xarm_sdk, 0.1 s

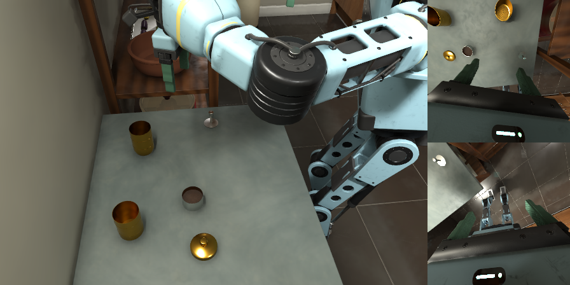R 284 -95 316, 0 0 -100, 0 -100 0, 110. L 490 303 269, -1 0 -100, 0 -100 0, 82. Base. Camera 242 900 711, 18 -67 -72, -96 -27 0
right.set_servo_cartesian([283.6, -94.7, 316.4, 180.0, -0.1, 0.0])
right.set_gripper_position(850)
left.set_servo_cartesian([489.6, 303.0, 269.5, 180.0, 0.5, 0.1])
left.set_gripper_position(634)
base.move(0.0, 0.0, 0.0)

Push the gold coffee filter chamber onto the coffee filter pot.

right.set_servo_cartesian([283.7, -94.8, 316.3, 180.0, 0.0, 0.0])
left.set_servo_cartesian([524.5, 307.5, 232.5, 180.0, 0.0, 0.1])
base.move(-0.1, 0.0, 0.0)
